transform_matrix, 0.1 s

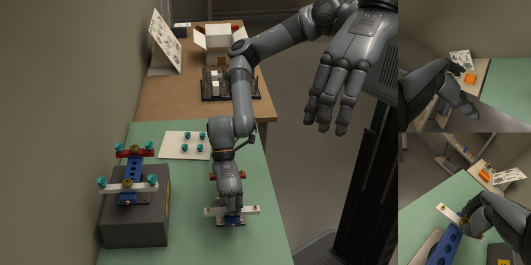R 553 -60 110, -1 1 -100, 44 90 1, 18, tips 13 27 123, 25 60 124, 6 64 124, -14 43 57. L 573 218 589, 0 0 -100, -95 -31 0, 96, tips 17 13 122, 29 -106 123, 6 -107 125, -18 -107 121. Base. Camera 982 519 875, -40 -71 -58, -85 52 -4
right matrix: -0.899 0.437 -0.011 0.553 0.437 0.899 0.012 -0.060 0.015 0.006 -1.000 0.110; gripper: 0.018; thumb: 0.013 0.027 0.123; index: 0.025 0.060 0.124; middle: 0.006 0.064 0.124; ring: -0.014 0.043 0.057
left matrix: 0.310 -0.951 0.002 0.573 -0.951 -0.310 0.004 0.218 -0.004 -0.003 -1.000 0.589; gripper: 0.096; thumb: 0.017 0.013 0.122; index: 0.029 -0.106 0.123; middle: 0.006 -0.107 0.125; ring: -0.018 -0.107 0.121
base: 0.000 0.000 0.000

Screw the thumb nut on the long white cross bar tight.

right matrix: -0.853 0.523 -0.009 0.555 0.522 0.853 0.013 -0.060 0.015 0.006 -1.000 0.111; gripper: 0.003; thumb: 0.023 0.058 0.112; index: 0.024 0.049 0.120; middle: 0.006 0.048 0.117; ring: -0.013 0.043 0.057
left matrix: 0.310 -0.951 0.002 0.573 -0.951 -0.310 0.005 0.217 -0.004 -0.003 -1.000 0.589
